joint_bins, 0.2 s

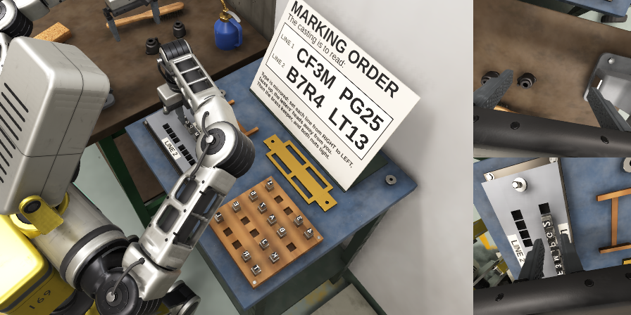R joints 115 -1 -106 74 -61 83 -8, 442 62 73, 0 0 -100, 97 -24 0, 25. L joints 121 43 -109 66 -70 102 -82, 518 323 164, 0 0 -100, -97 23 0, 110. Torso joints 355. Base. Camera 52 -487 912, 38 37 -85, 67 -74 -2

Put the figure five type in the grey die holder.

135 156 122 161 127 122 129 57 128 128 128 128 128 128 128 255 129 128 128 128
